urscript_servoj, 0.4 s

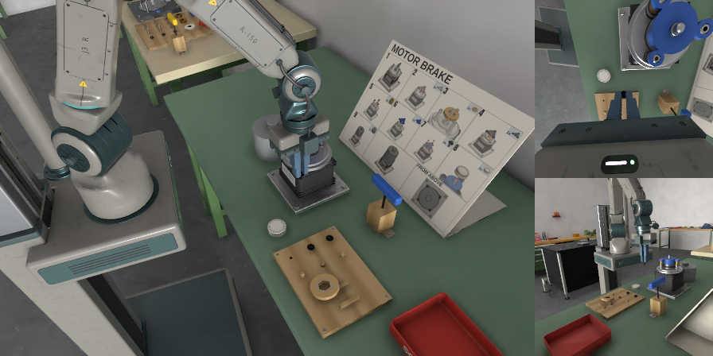R joints 36 19 24 124 -11 39 -107, 444 -100 168, 0 2 -100, 98 21 0, 8. Torso joints 545. Base. Camera 247 -672 737, 15 70 -70, 95 -29 -8
servoj([0.6344, 0.3395, 0.4253, 2.1678, -0.1935, 0.6749, -1.8599])
rq_move(238)
set_torso([0.545])
set_base([0.000, 0.000, 0.0000])

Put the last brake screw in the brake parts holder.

servoj([0.5871, 0.4412, 0.1483, 2.2529, -0.1322, 0.4547, -1.2821])
rq_move(255)
set_base([0.000, 0.000, 0.0001])
